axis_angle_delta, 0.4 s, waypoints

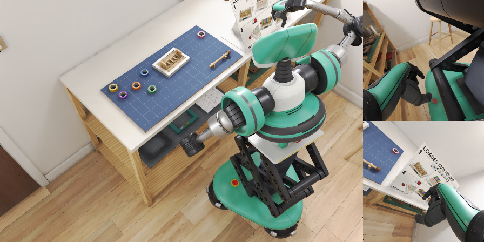R 433 -278 1032, 0 -21 -98, 100 0 0, 28, tips 15 17 125, 15 76 125, 6 44 74, -10 40 66, -21 39 59. L 206 -8 474, -40 -9 -91, -14 99 -4, 28, tips 15 -17 124, 15 -76 125, 6 -44 74, -10 -40 67, -21 -39 59. Base. Camera -451 776 2105, 49 -27 -83, -51 -86 -2

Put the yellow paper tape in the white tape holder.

right position: 0.0 0.0 0.0; gripper: 2.8; thumb: 0.0 0.0 0.0; index: 0.0 0.0 0.0; middle: 0.0 0.0 -0.1; ring: 0.0 0.0 0.0; little: 0.1 0.0 0.0
left position: 0.5 1.4 -4.4; rotation: 0.74 -0.24 0.63 3.3; gripper: 2.8; thumb: 0.0 0.0 0.1; index: 0.0 0.0 0.1; middle: 0.0 0.0 -0.1; ring: 0.0 0.0 0.0; little: 0.0 0.0 0.0
base: 0.0 0.0 0.0
